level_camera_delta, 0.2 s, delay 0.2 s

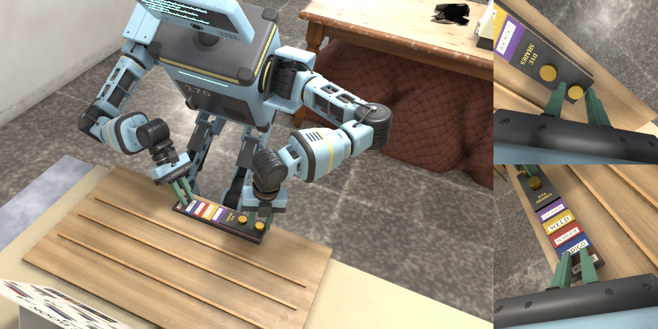R -92 933 876, 49 74 -46, -69 0 -72, 16. L 112 914 781, -1 100 0, 100 1 3, 33. Camera 1723, 6 67 74, 100 -8 0

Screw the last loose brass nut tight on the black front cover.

R500505500501500501501 L500500500501400500500
